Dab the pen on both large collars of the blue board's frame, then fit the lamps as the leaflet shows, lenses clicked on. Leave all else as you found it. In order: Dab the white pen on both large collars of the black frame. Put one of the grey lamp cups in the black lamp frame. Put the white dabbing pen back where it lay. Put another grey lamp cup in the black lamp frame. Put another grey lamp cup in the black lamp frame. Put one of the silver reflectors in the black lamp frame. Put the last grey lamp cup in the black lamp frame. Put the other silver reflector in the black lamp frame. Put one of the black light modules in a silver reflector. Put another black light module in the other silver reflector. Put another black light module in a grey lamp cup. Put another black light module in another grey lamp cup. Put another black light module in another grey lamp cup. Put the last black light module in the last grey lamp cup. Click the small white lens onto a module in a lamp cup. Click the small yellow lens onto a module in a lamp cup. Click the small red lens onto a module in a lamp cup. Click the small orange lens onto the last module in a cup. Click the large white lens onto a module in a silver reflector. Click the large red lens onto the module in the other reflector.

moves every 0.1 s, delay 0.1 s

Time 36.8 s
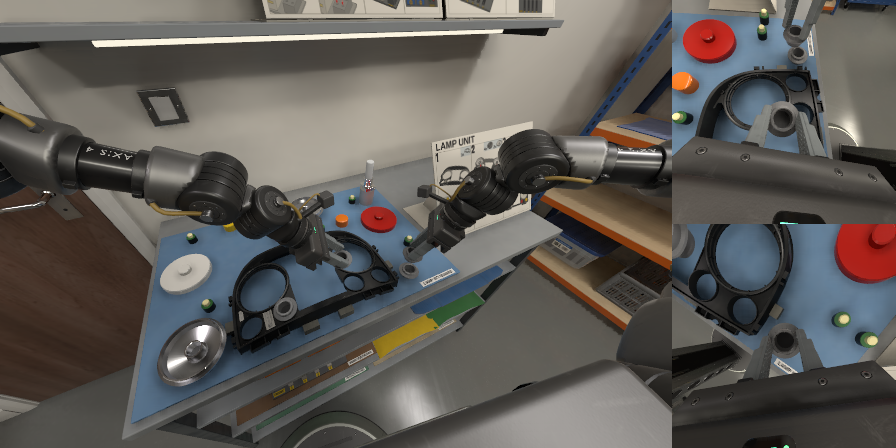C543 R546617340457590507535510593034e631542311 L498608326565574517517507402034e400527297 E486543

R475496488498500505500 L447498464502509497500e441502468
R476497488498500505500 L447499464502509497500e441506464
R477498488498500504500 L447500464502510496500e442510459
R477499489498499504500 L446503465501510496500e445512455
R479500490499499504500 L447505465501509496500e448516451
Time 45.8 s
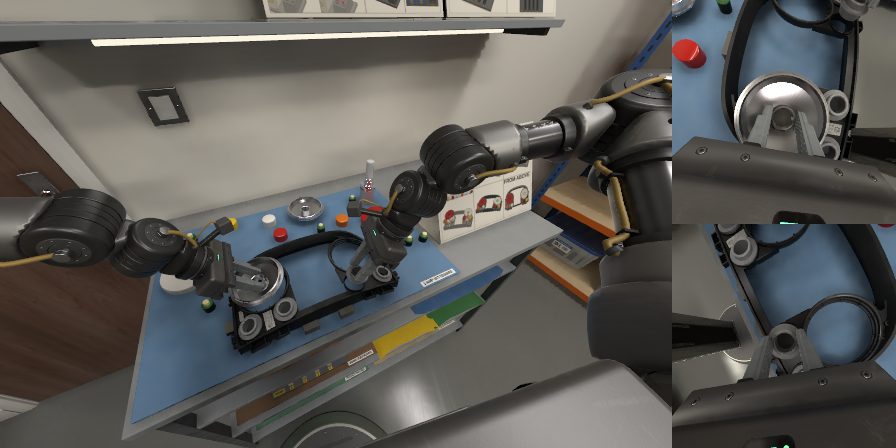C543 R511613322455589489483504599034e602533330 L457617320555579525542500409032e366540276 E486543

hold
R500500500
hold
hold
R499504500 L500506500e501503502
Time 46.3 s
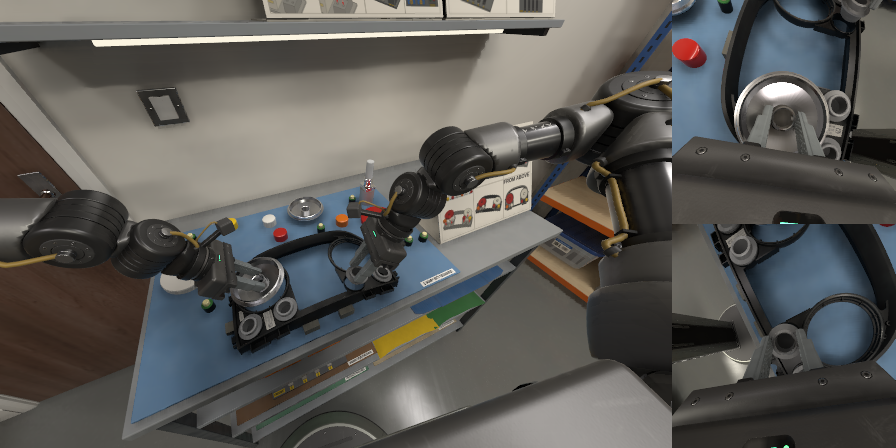C543 R511613322455589489483504599034e602534330 L457618320555579525542500409032e366540276 E486543

R498508500 L501512500e500505503
R498510500 L501514501
R498510500 L501511501
R499509499 L501507500
R499508499 L501505500
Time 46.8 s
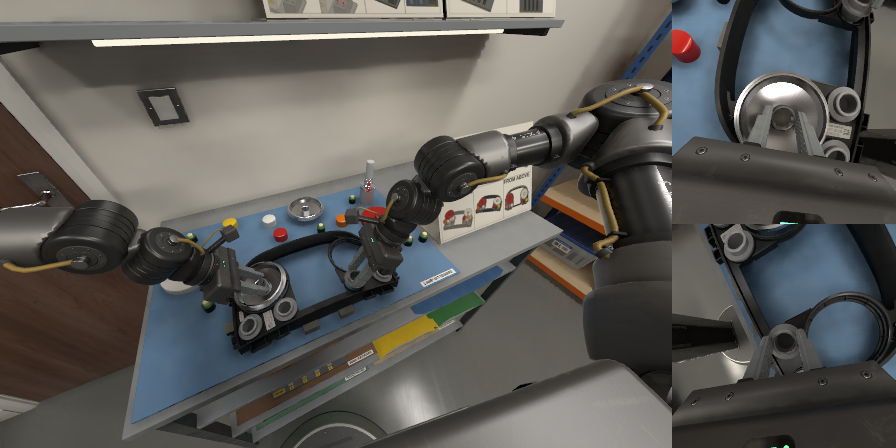C543 R510618322455589489483504599034e600537332 L457623320555579525542500409032e367543278 E486543

R500506500 L501504500
R500504500500500500514 L501503500501500500514
R500501500500500500511 L500502500501500500512
hold
R500500500
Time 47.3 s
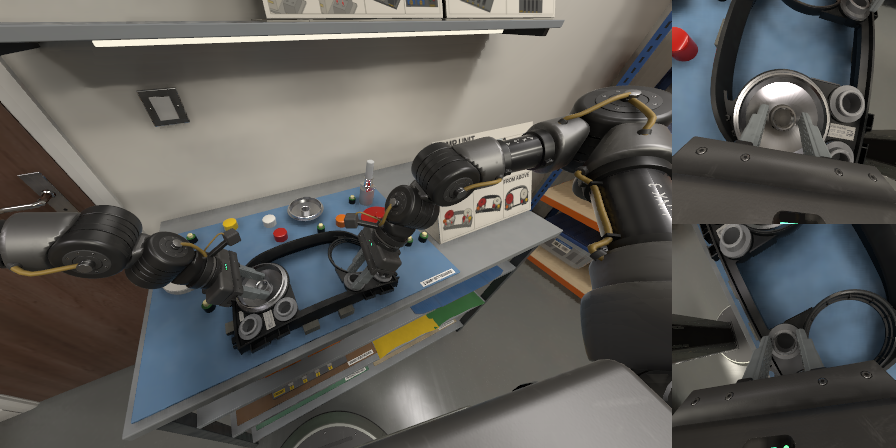C543 R510620322455589489483504599045e600538333 L457625320555579526542501409044e366545279 E486543

hold
hold
R501490500 L498483499
R501480503500501500500 L495468498500500500490
R495475517500506500500e498481495 L494464497500500500500
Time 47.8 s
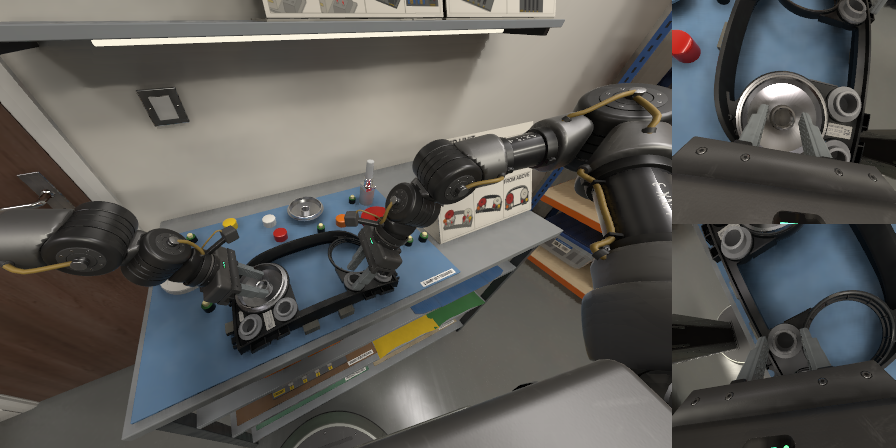C543 R510616323455589489484504599045e601536331 L456618320555579526542500409034e366541276 E486543

R487477532501513499500 L493472496499499501500
R479485547501518498500 L488479497498496502500
R474493554500520497500 L481486496497492504500e496480486
R472498557500522497500 L477493495497489505500e497480486
R472499556501523497500 L475499494497488506500e499485489
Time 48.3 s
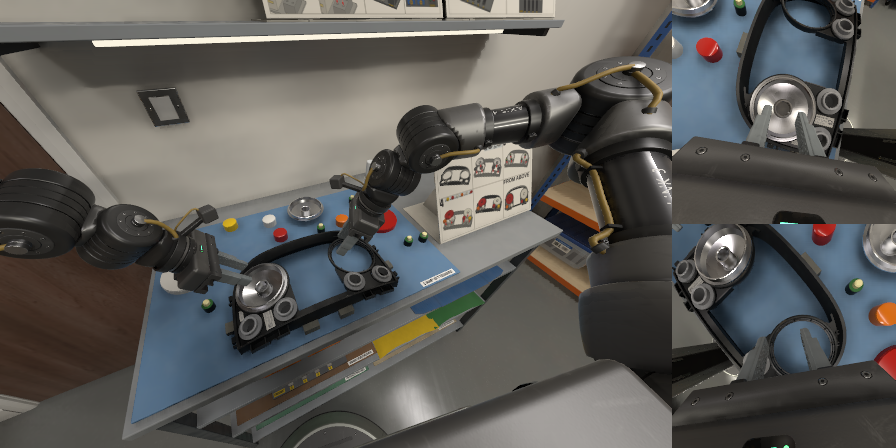C543 R500609346457590503514504599045e589530334 L449609318549583528551500414034e364531269 E486543

R472501556501523497500 L476504493496488507500e497490492
R472502557501522497500 L476506494495488506500e500494495
R472504558500522497500 L476509495495487506500e500494496
R472505557500522497500 L476510496495487506500e501494498
R472507556500523497500 L476512495495488506500
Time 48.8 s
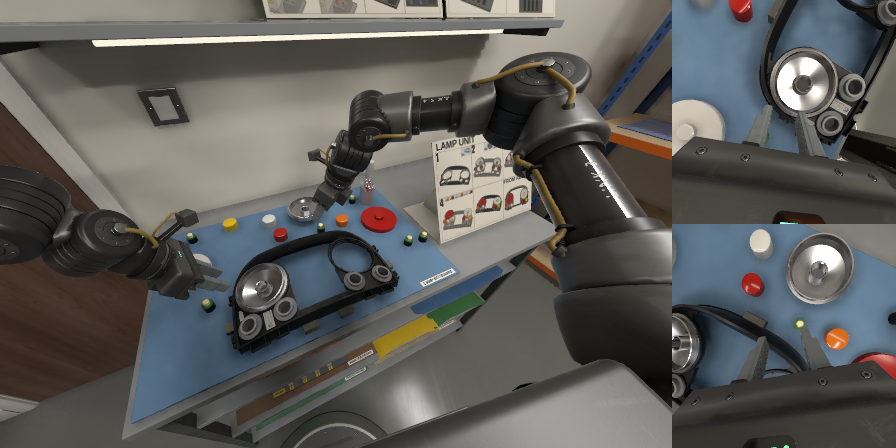C543 R485610375466593517551503586045e564531339 L437612315533589531569500427034e363527266 E486543

R473508554501522497500 L477513494495488505500
R474512551500520497500 L478514494495488505500
R477515546500518498500 L481514495495490504500
R484518531501513499500 L487514497496493503500
R492519517501507499500 L494512499498496502500
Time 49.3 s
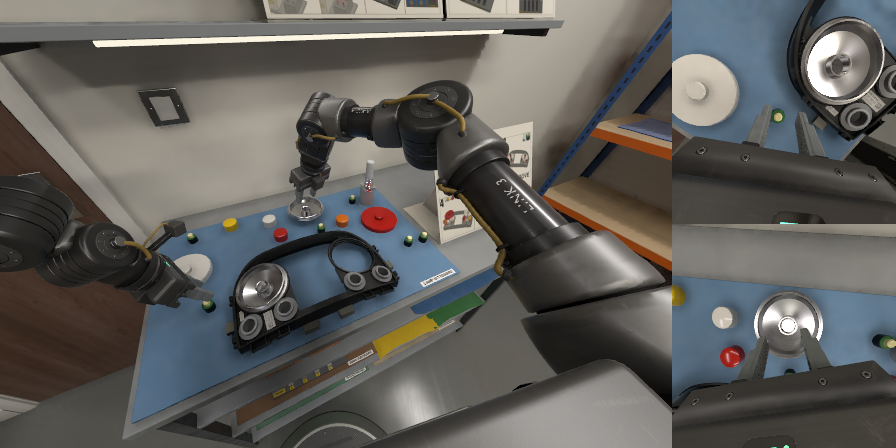C543 R474616398477594525576501565045e534541337 L427619312521594528581499441034e363528267 E486543

R498515507 L499507500
R500509502 L500503500
L500501499
hold
hold
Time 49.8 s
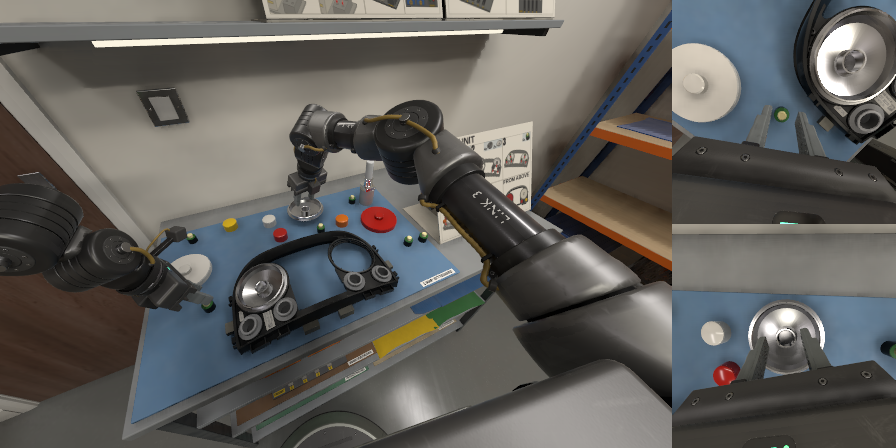C543 R473621400478594526577500564045e530545337 L426621312520594528581500442034e363529268 E486543

hold
hold
R500507500
R499514499
R499521499
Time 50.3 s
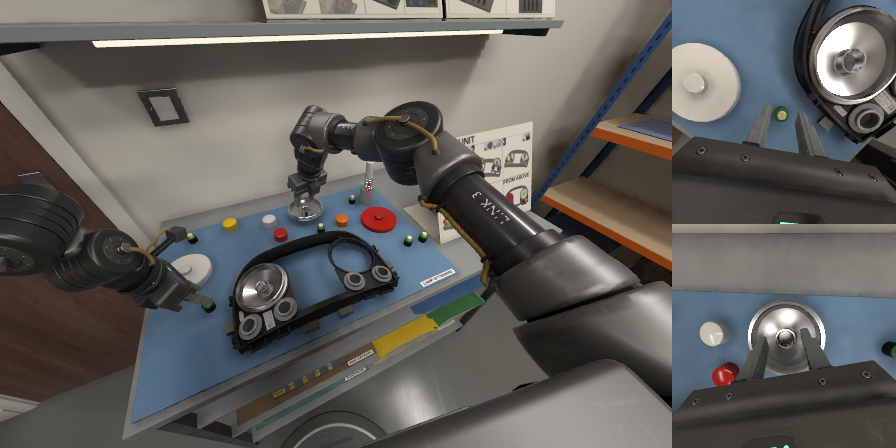C543 R473623400478594526577500564045e530546337 L426621312520594528581500442034e363529268 E486543

R499521499
R500515500
R500508500
hold
hold
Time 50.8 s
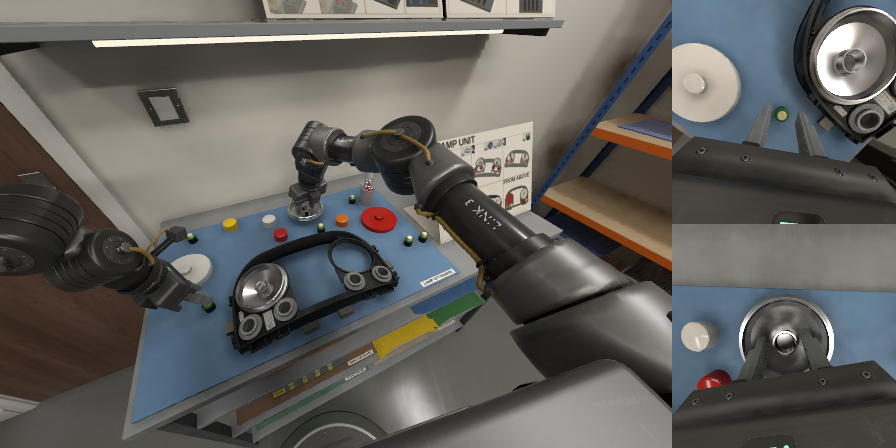C543 R472630399478594526577500564045e530551337 L426621312520594528581500442034e363529268 E486543

hold
R500500500500500500460
R501500500500500500460
R500500499500500500460
R500500499500500500469
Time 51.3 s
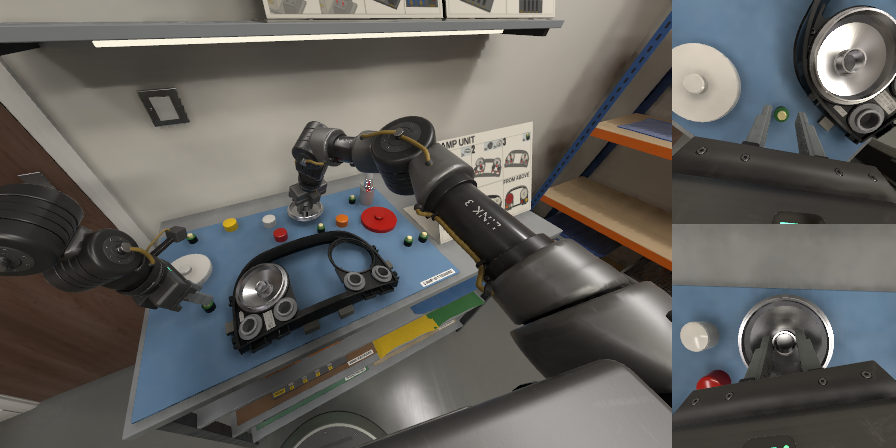C543 R472630399478594526577500564031e530550337 L426621312520594528581500442034e363529268 E486543

hold
hold
hold
hold
R500494500
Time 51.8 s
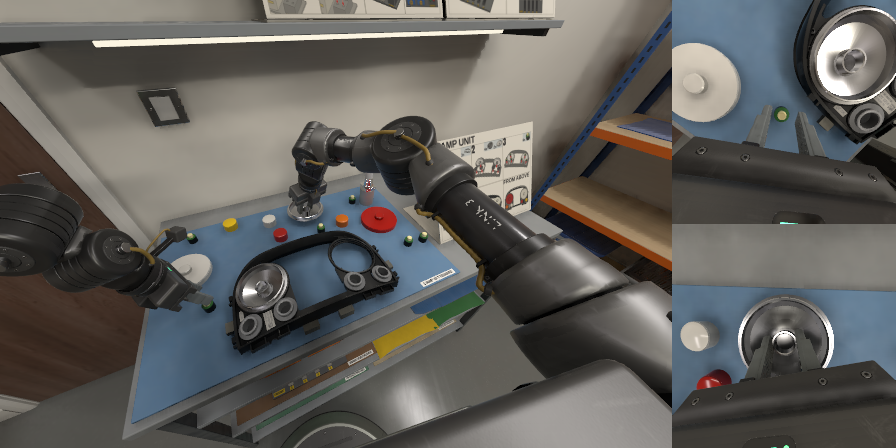C543 R472630399478594526577500564031e530550337 L426621312520594528581500442034e363529268 E486543

R501486499
R506473493500500501500
R513466484499501502500
R522468471499501503500
R530478460498500503500e560472505
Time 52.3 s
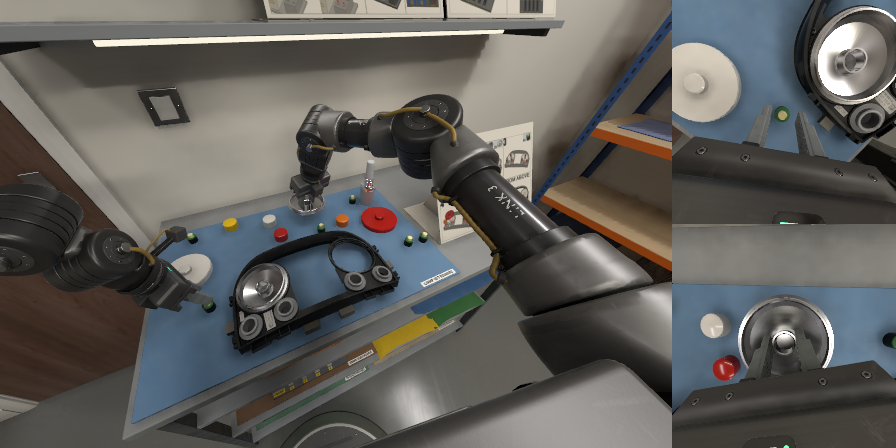C543 R477618393477594526578502563031e542540339 L426621312520594528581500442034e363529268 E486543

R534485454498499504500
R535490453497499504500
R535494452497500504500
R535497451497500504500
R536500451497500504500
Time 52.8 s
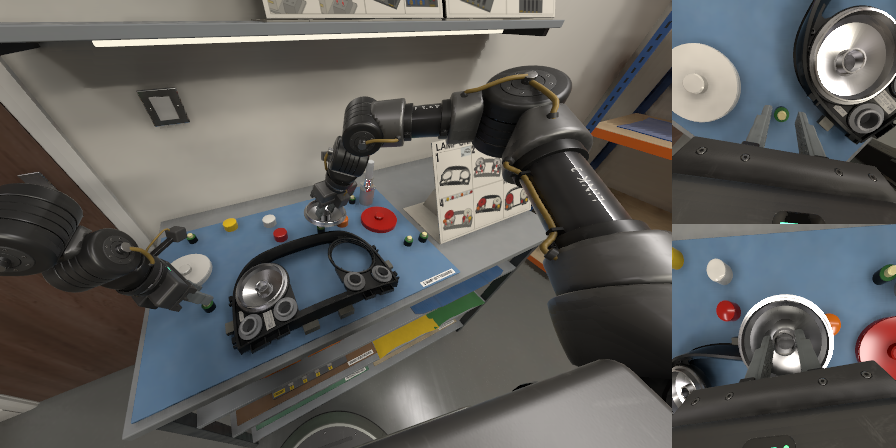C543 R495613370470592524577509563031e573534339 L426621312520594528581500442034e363529267 E486543

R535501452497500503500
R533504454497500503500e543501490
R528506459498499503500
R520510469498499503500
R512512479
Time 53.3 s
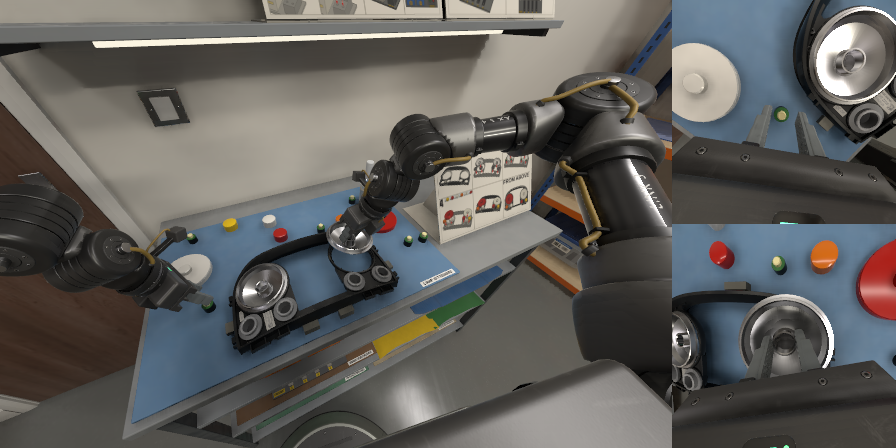C543 R510615349464591521576516563031e593536335 L426621312520594528581500442034e363529268 E486543

R506511490
R501506497
R500503499
hold
hold
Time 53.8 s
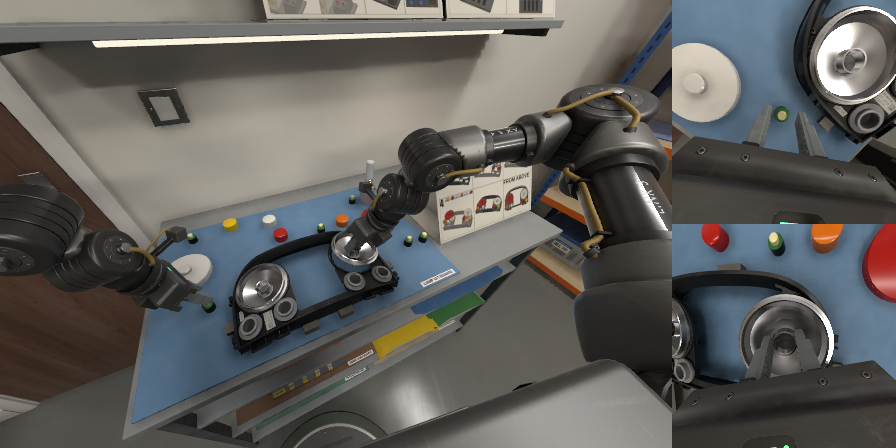C543 R511618346464591520576516563031e595538335 L426621312520594528581500442034e363529268 E486543

hold
R498505500 L500505500
R497511500 L499510499
R497512500 L499513499
R498510500 L500513500
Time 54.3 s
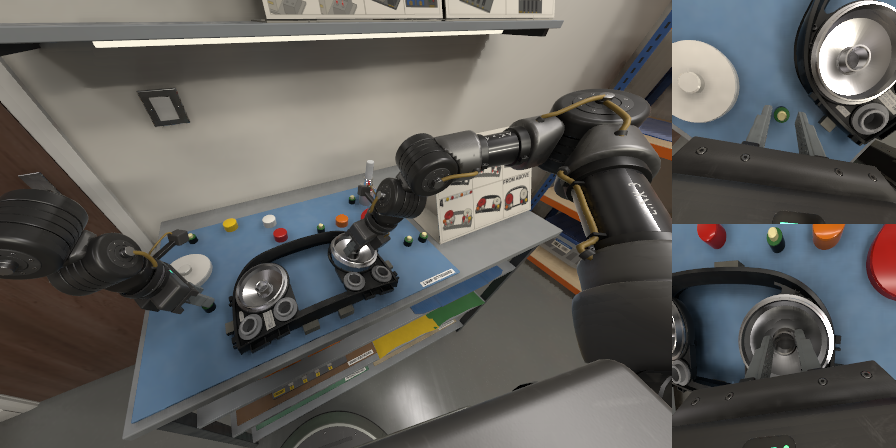C543 R510622346464591520576516563031e594540336 L426625312520594528581500442034e362532269 E486543

R499508500 L500510500e502505504
R499506500 L500506500500500500466
R499504499
R500503499500500500515 L500501499
R500502499500500500513
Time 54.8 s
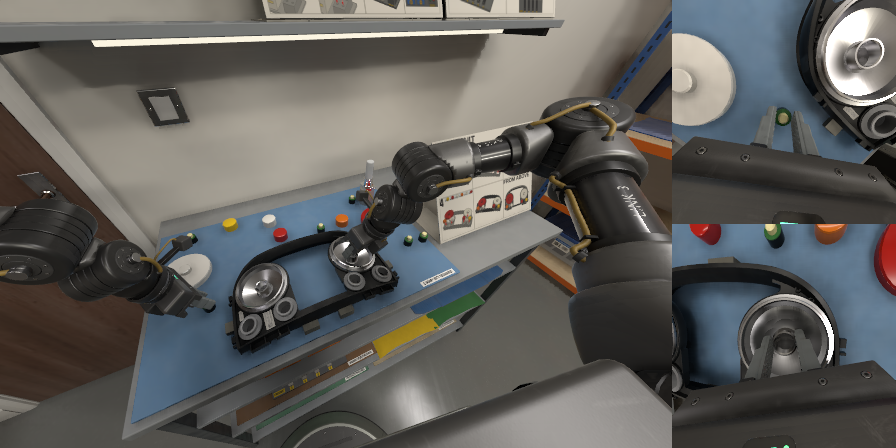C543 R510625346464591520576516563031e593543336 L426627312520594528581500442013e363533270 E486543

R500501500
hold
hold
hold
R503483501 L500495500
R507466503500501500490e509473490 L501487500
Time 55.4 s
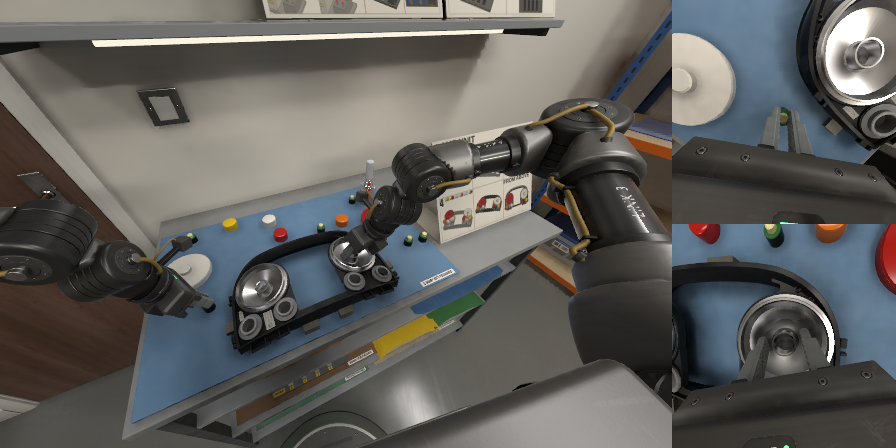C543 R510625346464591520576516563044e594542336 L426627312520594528581500442012e363533269 E486543

R515456506501502499500 L503474500
R525459509501503498500 L507465501501500499500
R541474516501506496500 L519465505501500497500
R554492523501509494500 L532472508502500495500e515480507
R561507526502511493500 L541483512502500494500
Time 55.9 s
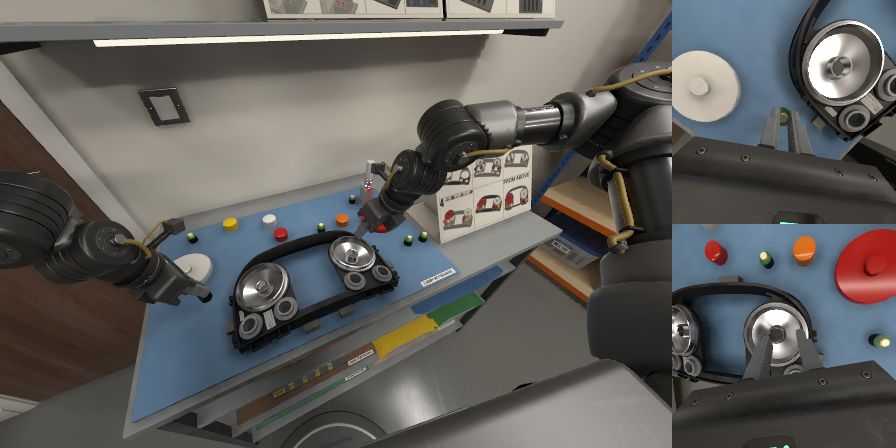C543 R523607352469592523580512558034e606531328 L431613314522593529581498442012e367523269 E486543

R561515525502511493500 L545491512503500493500
R555520522502510494500e525512487 L543499511503500493500
R547522519502509494500 L539503509503500494500
R534522514501507495500 L529507508502500495500
R520520508501504497500 L519508506502500497500
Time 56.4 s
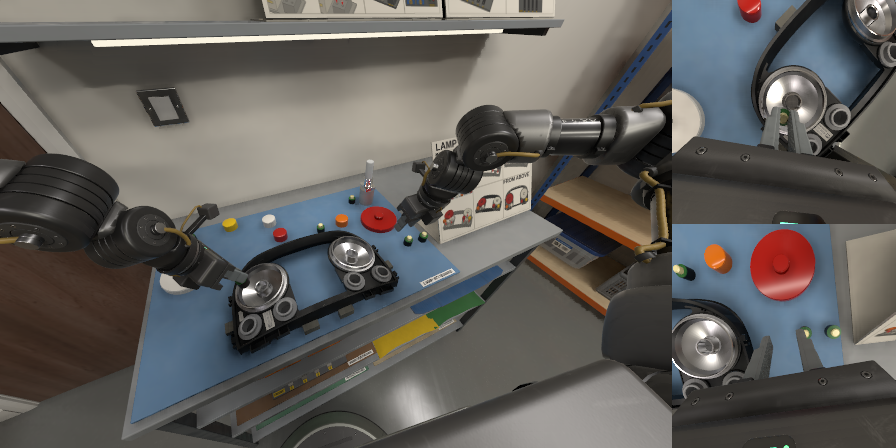C543 R551616363483594530590502543034e618538322 L452611319532589533581493442012e376524280 E486543

R508514504 L509507503501500498500
R502507501 L503504500
R500502499 L500502499
hold
R500500500
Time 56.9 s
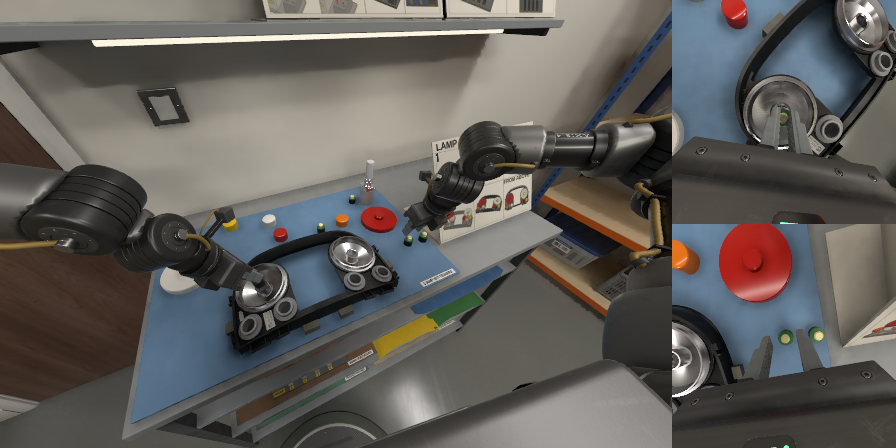C543 R554621364486594531591500542034e619540322 L455614320534588534581491442012e378526283 E486543

hold
hold
R499505500 L500503500
R499510500 L500507500
R499513500 L500510500e503504504
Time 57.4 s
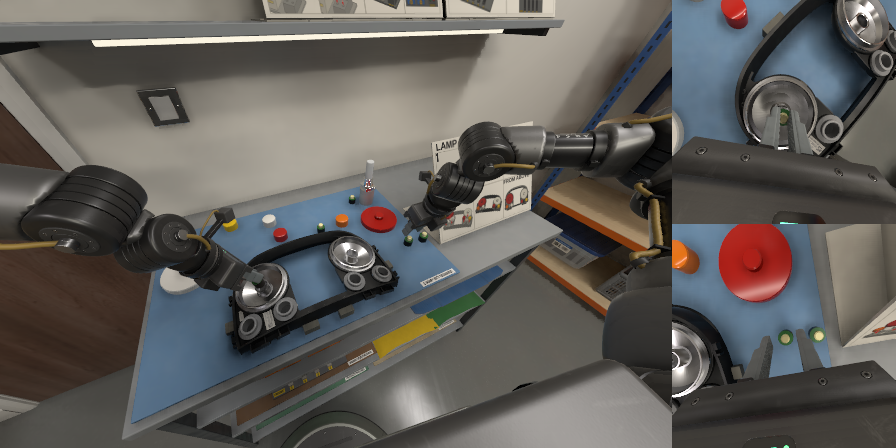C543 R554622364486594531591500542034e619541322 L455615320534588534581491442012e378528283 E486543

R500513500 L501510501
R500510499 L502511501
R500506499500500500466 L502511500
L501510500
R500501500 L501508501
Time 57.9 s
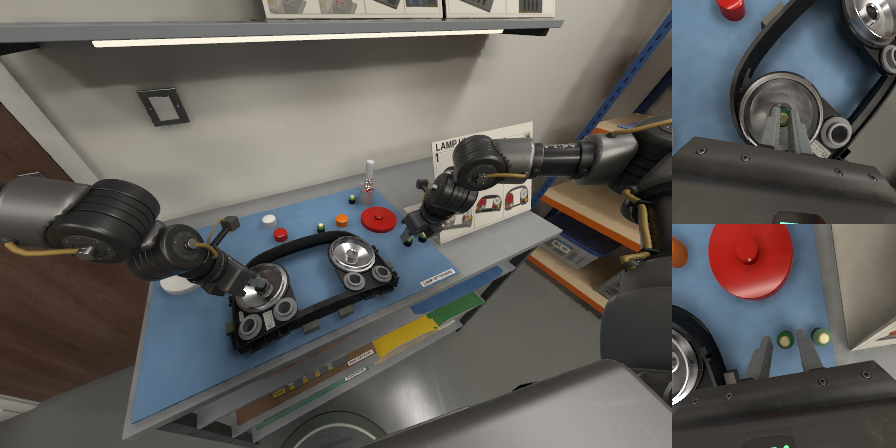C543 R554627364486594531591500542034e618544323 L456620320534588534581491442012e379531286 E486543

hold
L500502500
hold
hold
hold
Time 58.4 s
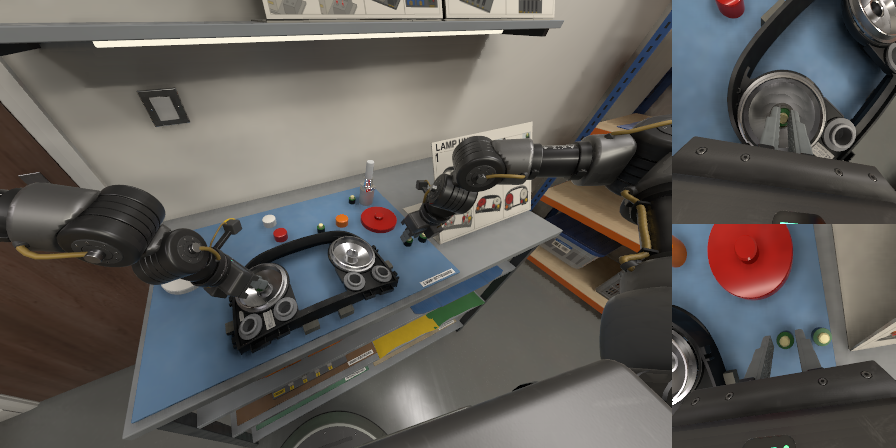C543 R554628364486594531591500542017e618544323 L456622321534588534581492442012e379532286 E486543

hold
hold
L500501500
L500500499500500500516
hold
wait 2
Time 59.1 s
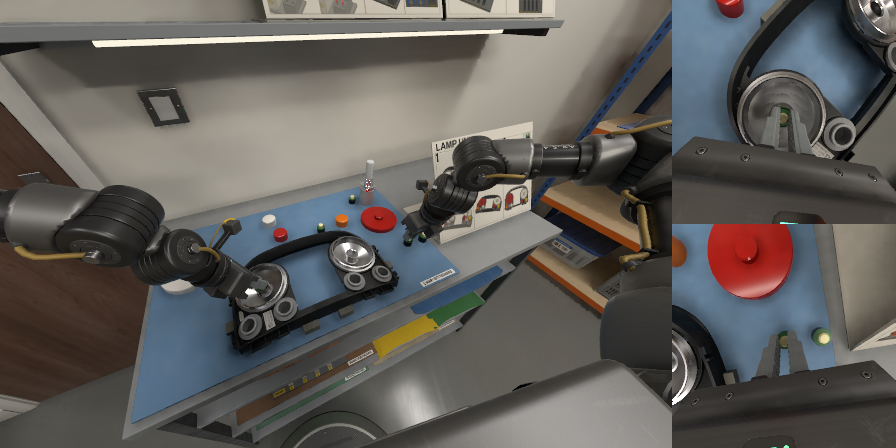C543 R554628364486594531591500542012e618544323 L456622320534588534581492442020e379532286 E486543

hold
hold
R500499500 L499497500
R500494500 L498489500
R499487500 L498479501500500500506
R495478498 L505476512499498501500
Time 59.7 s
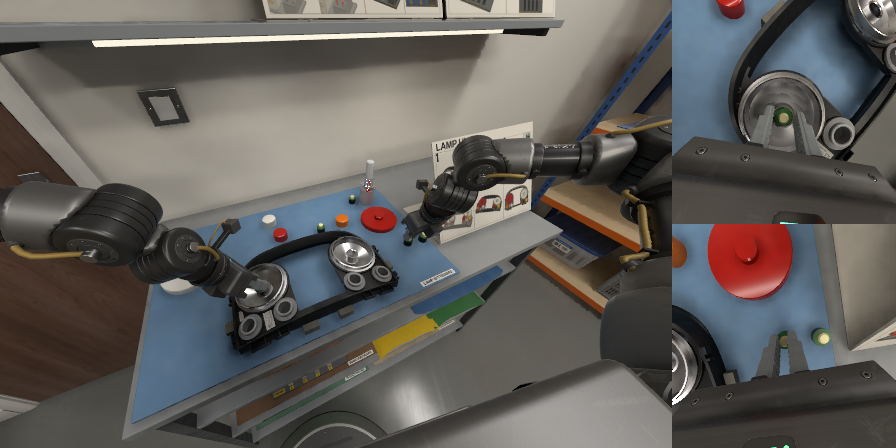C543 R554626364486594531591500542012e619543322 L456619320534588534581491442028e378529284 E486543

R490472495499500501500 L514479526499496503500
R480475492498500502500 L522487540498495504500
R471481489498500503500e483483507 L527494547498494504500e546491525
R465487486498500504500e479485509 L529499549498493503500e549496526
R462490484498500504500e478488510 L528501549498493503500e551500525
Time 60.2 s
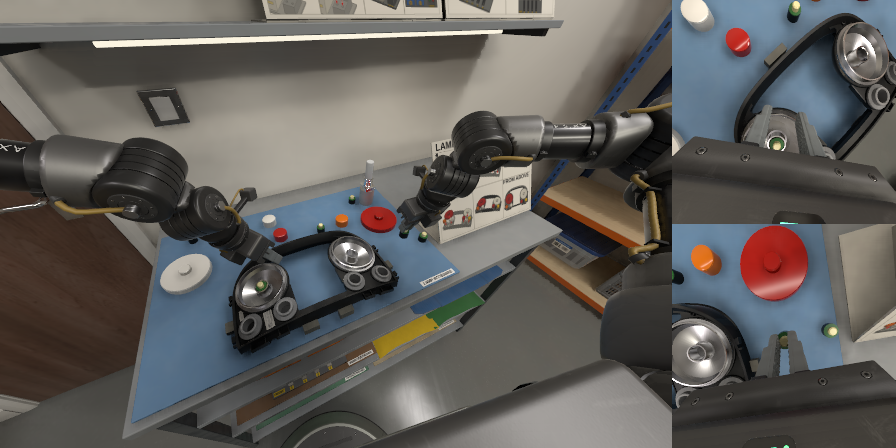C543 R544615360483594530591504541012e612535325 L465611337527590534585494448034e397522293 E486543

R462493483498500504500e476491512 L528502549499494504500
R462495483498500504500 L529503549499494504500
R462496484498500505500 L529505549498494503500
R462498484498500505500 L528507548498493503500
R464500485498500504500 L526510545499494503500
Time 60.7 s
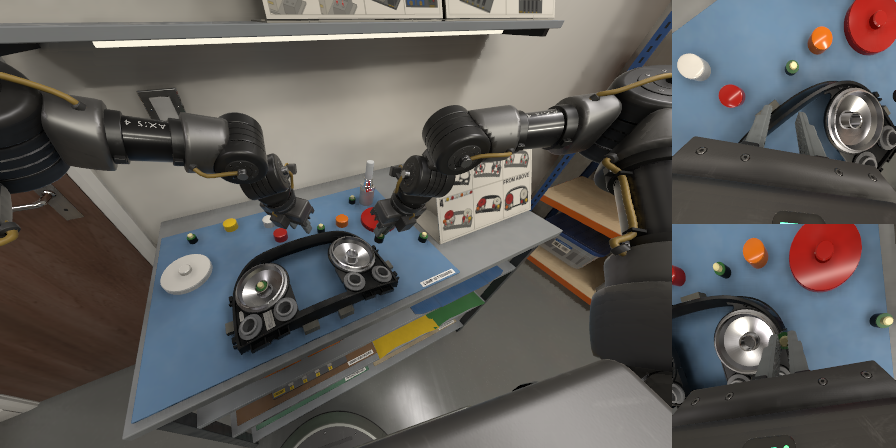C543 R525612352476593527591512541012e599532331 L479613363518593532591497459034e425528304 E486543

R468501486499499503500 L523512540499495503500
R475503489499500503500 L516515528500496502500
R483505493499500502500e486500505 L509517516500498502500
R491505496 L502514507501499501500
R496503498 L500508502
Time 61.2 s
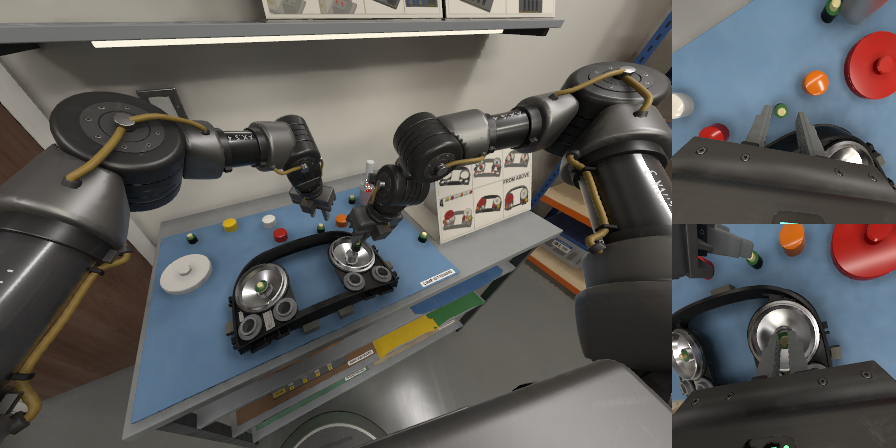C543 R512614346472593524590517541012e589531334 L488620378512594531594500465034e444538308 E486543

hold
R500501500
hold
hold
hold
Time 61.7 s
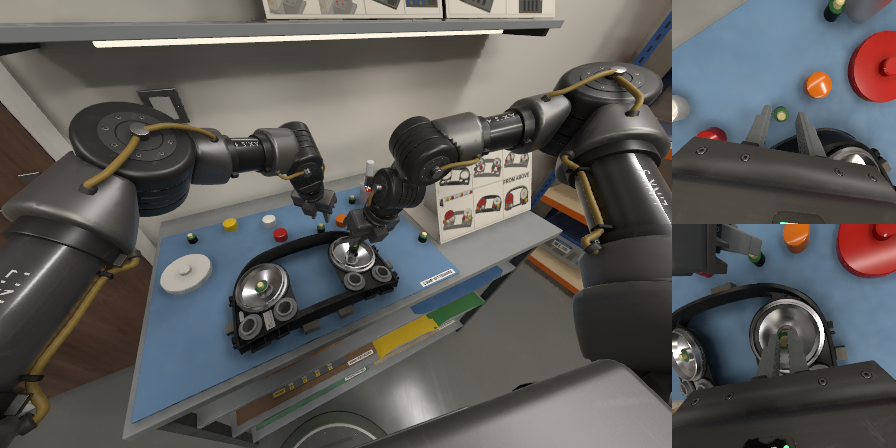C543 R512614346471593524590517541012e589532335 L488621378512594532594500465034e443538308 E486543

R500503499 L500505499
R500506499 L500510498
R499509499 L500514499
R499509499 L499513500
R498511499 L499510500
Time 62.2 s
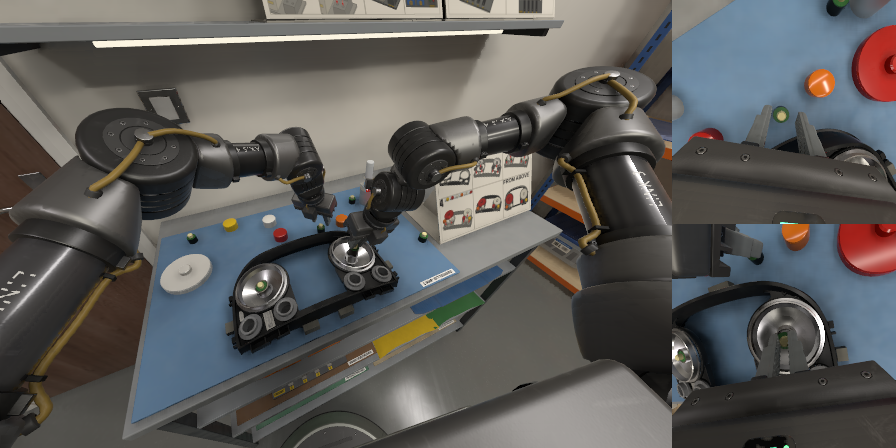C543 R512617346471593524590517541012e589534336 L488625378512594532594500465034e443541309 E486543

R498512499 L500506500500500500466
R498511499
R499507499 L500501500
R500504499
L500500499
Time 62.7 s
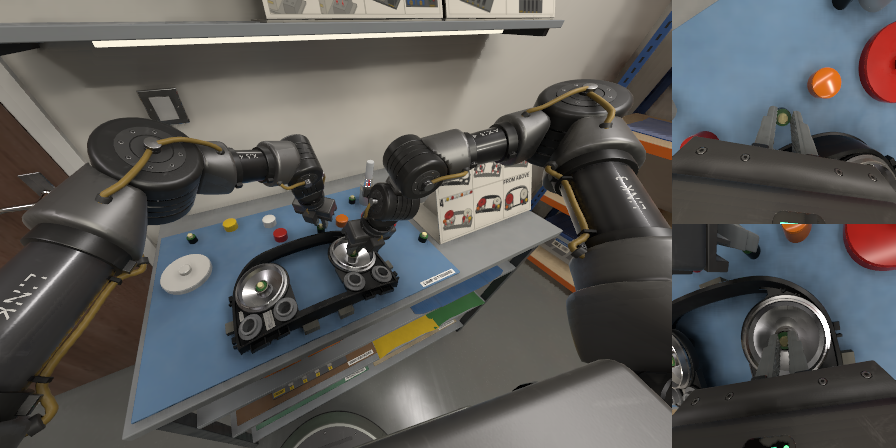C543 R511622346471593524590517541012e587537337 L488628378512594532594500465013e443542309 E486543

hold
hold
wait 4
R500499500500500500515
hold
hold
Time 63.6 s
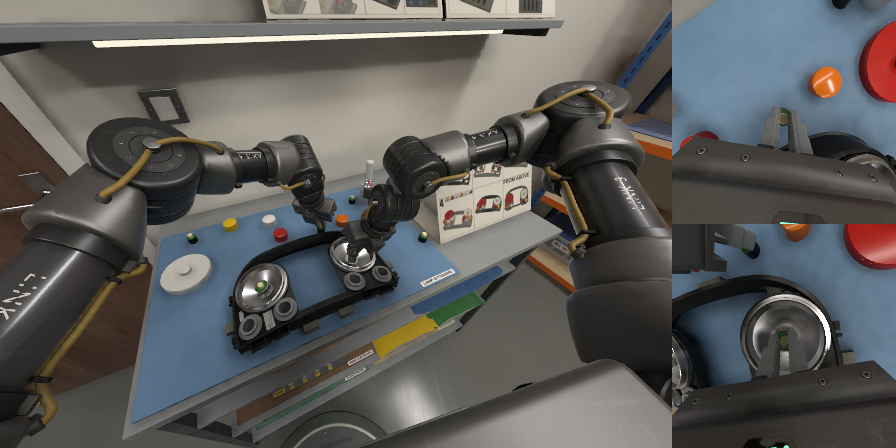C543 R511622346471593525590517541021e588537337 L488628377512594532594500465012e443542309 E486543

hold
L500499500
L500494500
L500486499
L499471496500498500500
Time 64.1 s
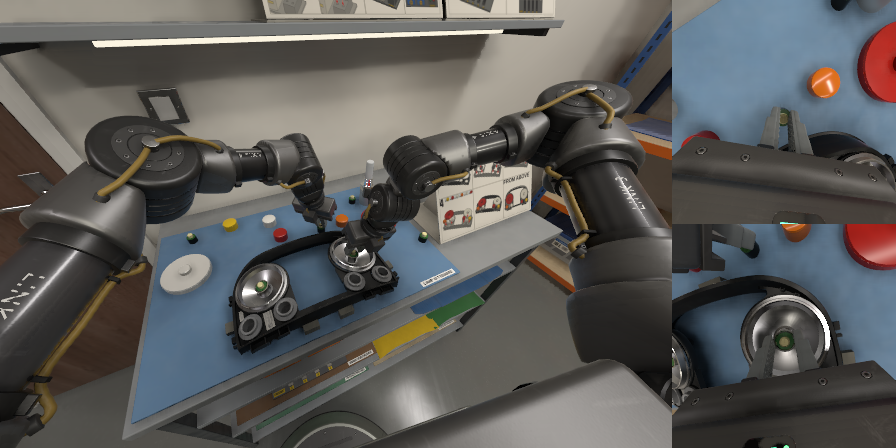C543 R511622346471593525590517541027e588537337 L488625377512594532594500465012e443540308 E486543

L497459490499496500500
L493458475499490499500
L489467459499483498500e472465489
L486478449499479497500
R499498500 L485485446498477497500
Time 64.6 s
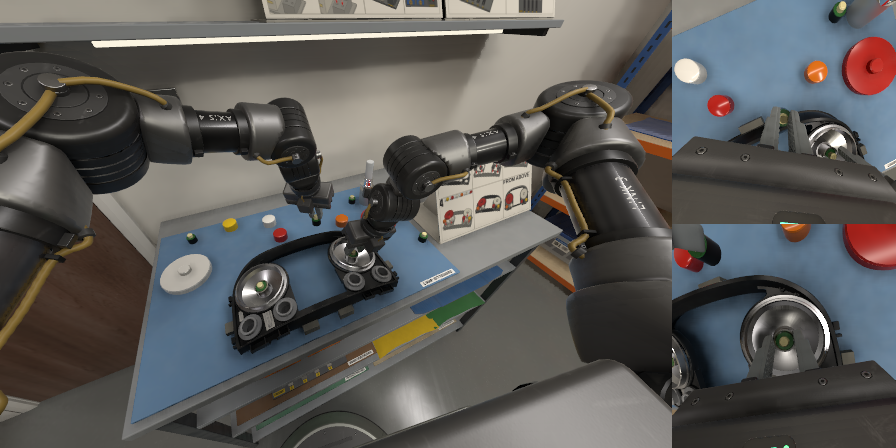C543 R511622346471593525590517541027e588537337 L485608363507594534599497486012e432525304 E486543

R501489501 L485490444498476497500
R502480503 L485494443498476498500
R498476513502503500500 L485497441498476497500e488484491
R490478526503506499500 L486499442499476497500e496476487
R484484539505508499500 L485502442499476497500e501477487
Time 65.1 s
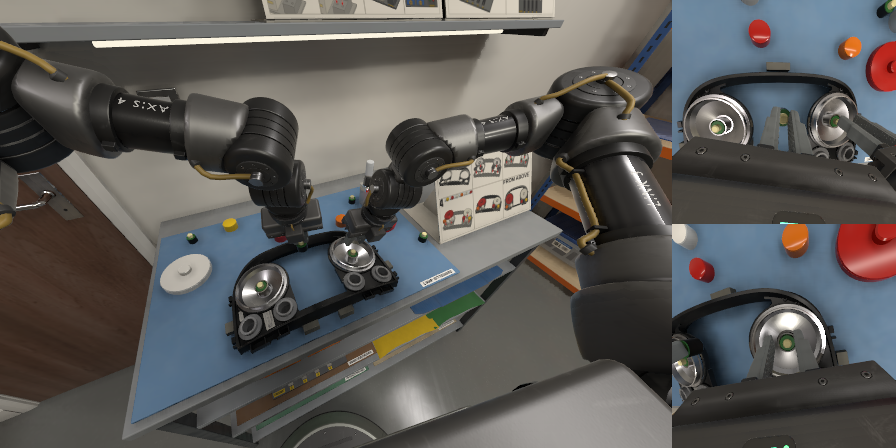C543 R510613351473592528591516537027e586532336 L477605334499594534596491527012e423516299 E486543

R482491548506510498500 L484504443499476497500e505481489
R484497552507511498500 L486505446499478497500e512478487
R488499553507511498500 L488507451499480498500e517480489
R494500554508512498500 L492510462499484499500
R499501555508513498500e473503504 L496512475499489499500
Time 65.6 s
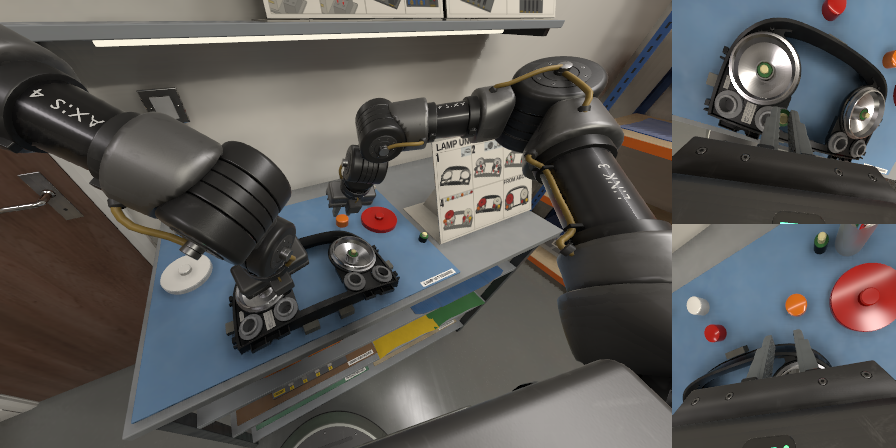C543 R503610377482589542597509521027e572531339 L471607308491594533579487559012e429506294 E486543

R505503555508513497500 L498510488
R509505555507512497500 L499507496
R515506553507512497500
R519507551507512497500
R523510546507511496500
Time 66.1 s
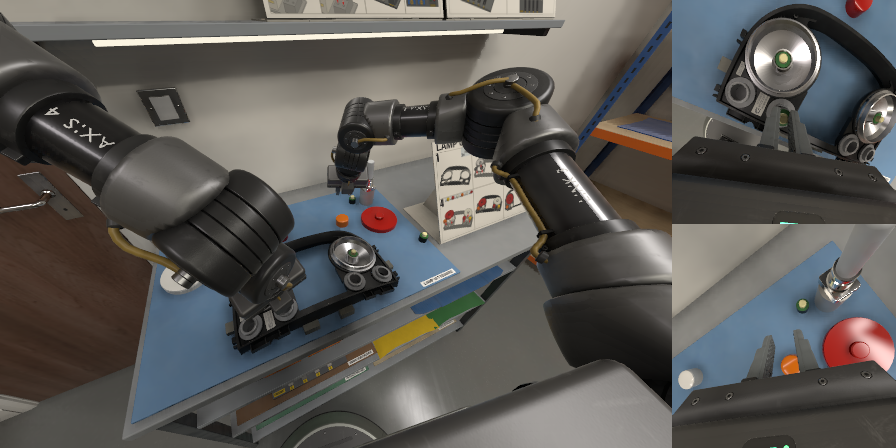C543 R508613404497584554600503500027e561536340 L471610305490594531577487563012e431507295 E486543

R522512539506509497500
R516516526504507498500
R509517514
R504514504 L500500499
R502507501
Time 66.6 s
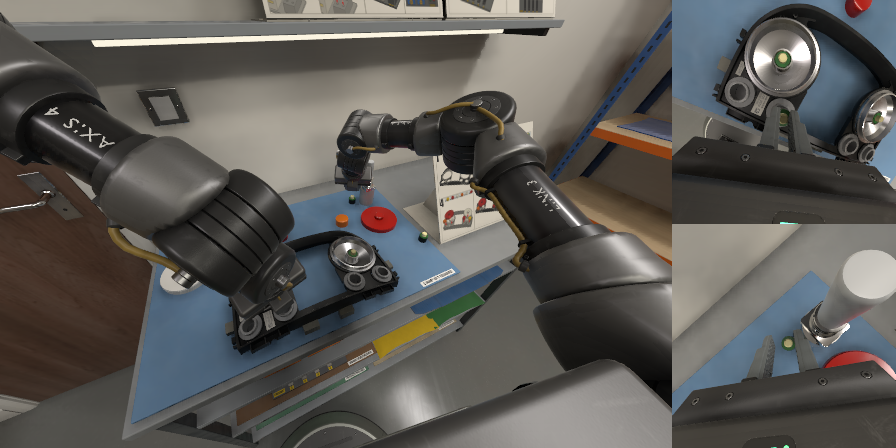C543 R515620416505581558600500490027e557543342 L471610305490594531577487563012e431507294 E486543

hold
R500501500
hold
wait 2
R500504499 L500504500
R499510499 L499508500
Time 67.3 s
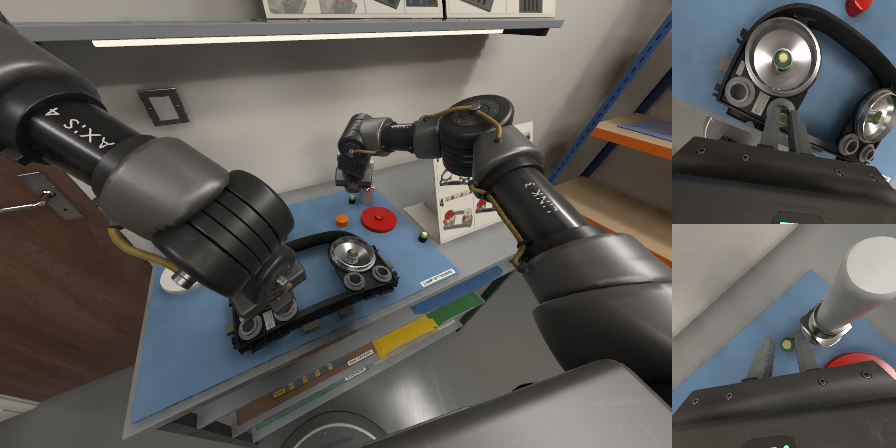C543 R515621416505581558600500491027e557544342 L471611305490594531577487563012e431508295 E486543

R500514500 L499510501
R500513501 L500510501
R500509500 L502511501
R500505499500500500472 L502511500
R500502500 L502510499
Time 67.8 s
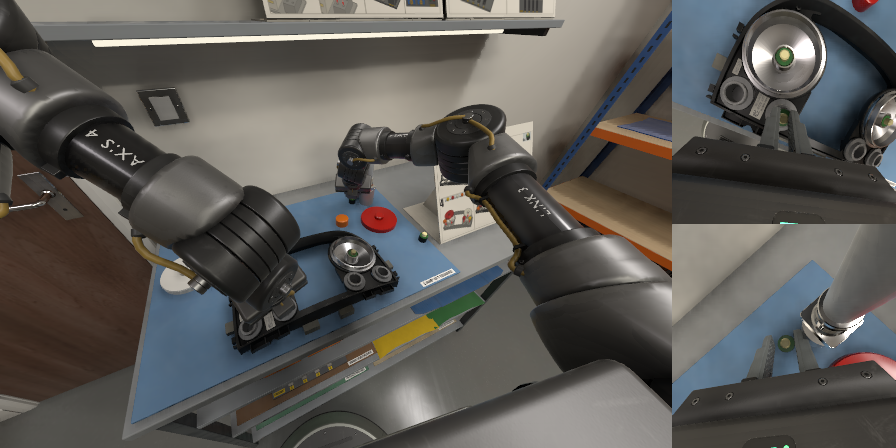C543 R515626416505581558600500491027e557548342 L471616306490594531577487563012e433513298 E486543

L501508500
L500505500
R500501500
hold
hold
hold
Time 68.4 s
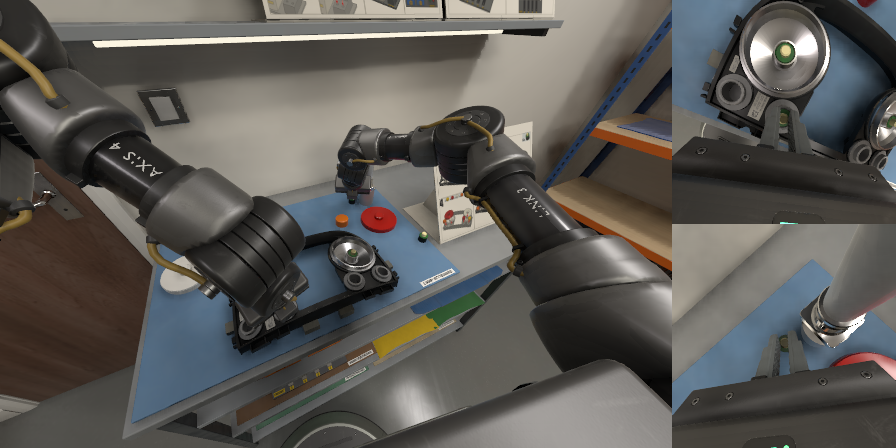C543 R515627416505581558600500491012e557548343 L471618306490594532577487563012e434514299 E486543

hold
L500501500
L500500500500500500515
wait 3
R500500500 L499498500
R500495500 L498489499
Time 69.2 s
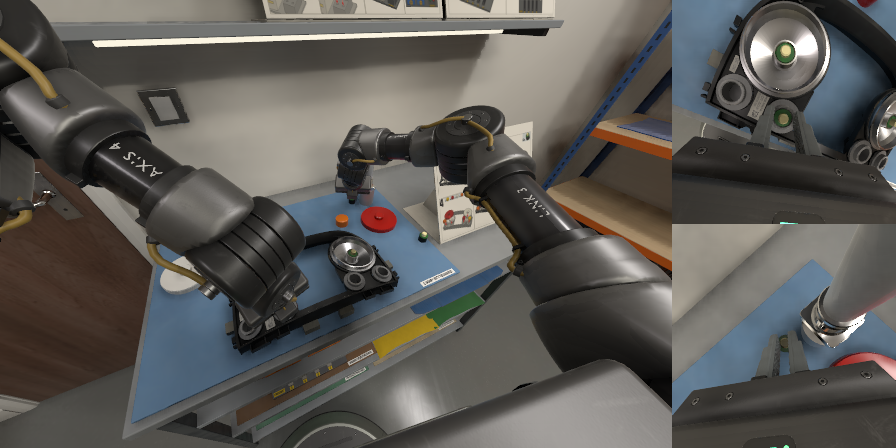C543 R515627416505581558600500491012e557548342 L471618306490594532577487563027e434514299 E486543

R500488497500499500500 L495479501500500500506
R499476485501492500500e518477497 L482477510500500501500
R498469470502484500500 L468481521499499501500
R498471456502475501500 L456489531499499502500e448498490
R498480447501470501500 L451495536499500502500e449505491
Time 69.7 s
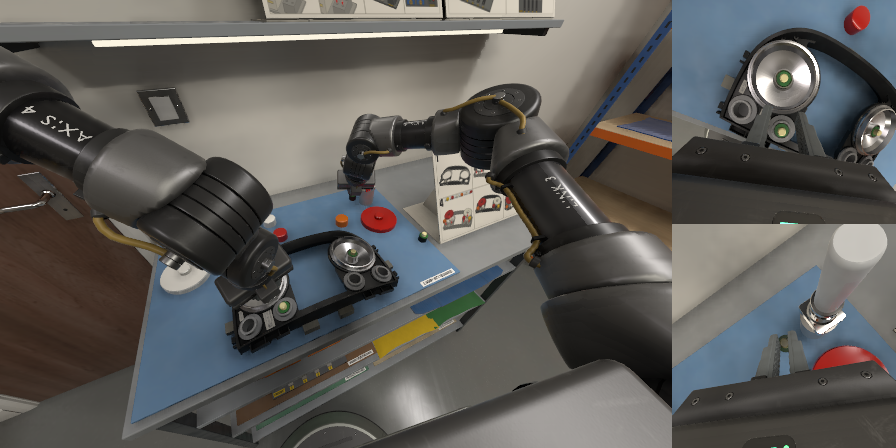C543 R514616406493580560599500511012e571537340 L460609313488594531576489564033e418509294 E486543

R498487443501467501500 L450499538499500503500e452508491
R498489442501467502500 L449500539499500503500
R497490440501466502500 L448501539
R497490440501466502500 L449502538500500502500
R497492440501466502500e546506481 L448503538500500503500
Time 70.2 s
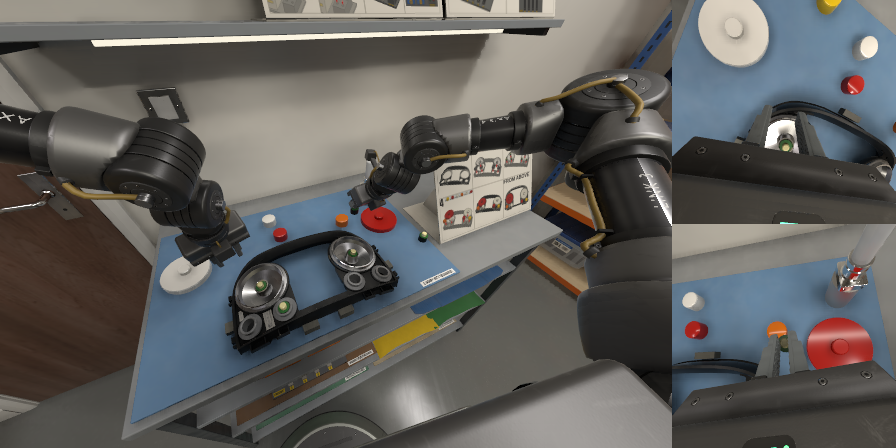C543 R513610376459577548577501563012e599534332 L433609333485595529577493564033e396515289 E486543

R498493441500467503500e540508481 L449504539500500503500
R498494441500466503500e537508481 L449505539499500503500
R498495441500466503500e531509483 L450506539
R498496441500466503500 L449507539500500503500
R497497441500466503500 L449508539500500503500
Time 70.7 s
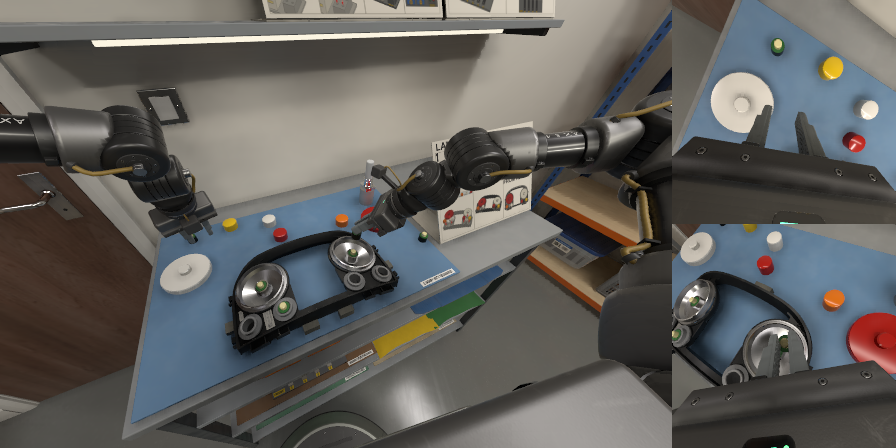C543 R512607346436575518530502595012e616538323 L407612352481595527577497564033e387522288 E486543

R498498445499468502500 L454510537500500503500
R498500450499471502500 L460513533e501523511
R498504461499477502500 L472517522e500523510
R498508474499485501500 L484519512501500501500
R499508485499492500500 L494515505
